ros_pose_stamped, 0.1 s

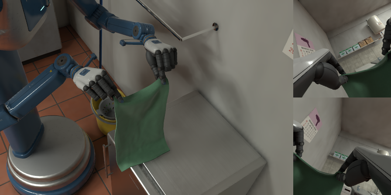R 607 -274 1245, 80 -33 -51, 37 -39 84, 0, tips 21 52 177, 24 72 178, 9 64 89, -14 61 79, -31 59 72. L 752 -124 1241, 39 -69 -61, -46 42 -78, 0, tips 23 -53 177, 24 -73 178, 9 -64 89, -15 -61 79, -31 -59 73. Camera 846 -1044 2176, -11 65 -75, 98 22 4
right_pose: {position: {x: 0.6068, y: -0.2735, z: 1.2454}, orientation: {x: 0.771, y: 0.399, z: 0.321, w: 0.380}}
right_gripper: {position: 0.0000}
right_thumb: {thumb_x: 0.0214, thumb_y: 0.0521, thumb_z: 0.1774}
right_index: {index_x: 0.0242, index_y: 0.0718, index_z: 0.1781}
right_middle: {middle_x: 0.0091, middle_y: 0.0641, middle_z: 0.0887}
right_ring: {ring_x: -0.0141, ring_y: 0.0611, ring_z: 0.0794}
right_little: {little_x: -0.0312, little_y: 0.0594, little_z: 0.0720}
left_pose: {position: {x: 0.7522, y: -0.1237, z: 1.2415}, orientation: {x: -0.314, y: 0.839, z: -0.438, w: 0.071}}
left_gripper: {position: 0.0000}
left_thumb: {thumb_x: 0.0230, thumb_y: -0.0526, thumb_z: 0.1768}
left_index: {index_x: 0.0236, index_y: -0.0730, index_z: 0.1783}
left_middle: {middle_x: 0.0089, middle_y: -0.0641, middle_z: 0.0887}
left_ring: {ring_x: -0.0146, ring_y: -0.0609, ring_z: 0.0794}
left_little: {little_x: -0.0311, little_y: -0.0591, little_z: 0.0725}

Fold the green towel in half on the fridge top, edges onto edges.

right_pose: {position: {x: 0.6003, y: -0.2646, z: 1.2319}, orientation: {x: 0.778, y: 0.400, z: 0.315, w: 0.367}}
right_thumb: {thumb_x: 0.0244, thumb_y: 0.0842, thumb_z: 0.1653}
right_index: {index_x: 0.0287, index_y: 0.0449, index_z: 0.1658}
right_middle: {middle_x: 0.0091, middle_y: 0.0636, middle_z: 0.0889}
right_ring: {ring_x: -0.0143, ring_y: 0.0615, ring_z: 0.0792}
right_little: {little_x: -0.0306, little_y: 0.0594, little_z: 0.0719}
left_pose: {position: {x: 0.7458, y: -0.1160, z: 1.2344}, orientation: {x: -0.321, y: 0.842, z: -0.428, w: 0.064}}
left_thumb: {thumb_x: 0.0244, thumb_y: -0.0821, thumb_z: 0.1654}
left_index: {index_x: 0.0295, index_y: -0.0429, index_z: 0.1644}
left_middle: {middle_x: 0.0090, middle_y: -0.0641, middle_z: 0.0886}
left_ring: {ring_x: -0.0143, ring_y: -0.0606, ring_z: 0.0794}
left_little: {little_x: -0.0304, little_y: -0.0590, little_z: 0.0726}
